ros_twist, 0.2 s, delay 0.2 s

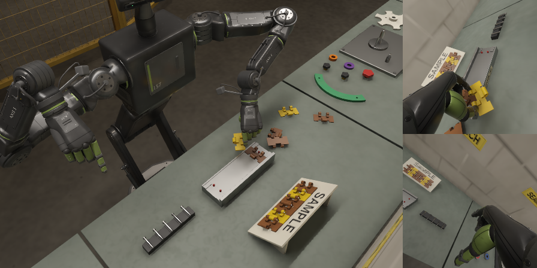R 296 -404 402, 0 0 -100, 100 0 0, 72, tips 15 -12 123, 15 106 124, 6 44 75, -10 40 66, -21 39 60. L 369 122 89, 0 0 -100, -75 67 0, 22, tips 15 -21 124, 16 -71 125, 7 -45 63, -10 -43 56, -22 -42 51. Base. Camera 872 -555 1066, -49 45 -75, 70 72 -3

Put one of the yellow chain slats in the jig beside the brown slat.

right_twist: {linear: {x: 0.002, y: -0.002, z: -0.001}, angular: {x: 0.00, y: 0.00, z: 0.00}}
right_gripper: {position: 0.072}
right_thumb: {thumb_x: 0.000, thumb_y: 0.000, thumb_z: 0.000}
right_index: {index_x: 0.000, index_y: 0.000, index_z: 0.000}
right_middle: {middle_x: 0.000, middle_y: 0.000, middle_z: 0.000}
right_ring: {ring_x: 0.000, ring_y: 0.000, ring_z: 0.000}
right_little: {little_x: 0.000, little_y: 0.000, little_z: 0.000}
left_twist: {linear: {x: 0.076, y: -0.032, z: 0.001}, angular: {x: 0.00, y: 0.01, z: 1.05}}
left_gripper: {position: 0.007}
left_thumb: {thumb_x: 0.000, thumb_y: 0.000, thumb_z: 0.000}
left_index: {index_x: 0.000, index_y: 0.000, index_z: 0.000}
left_middle: {middle_x: 0.000, middle_y: 0.000, middle_z: 0.000}
left_ring: {ring_x: 0.000, ring_y: 0.000, ring_z: 0.000}
left_little: {little_x: 0.000, little_y: 0.000, little_z: 0.000}
cmd_vel: {linear: {x: 0.000, y: 0.000}, angular: {z: 0.00}}
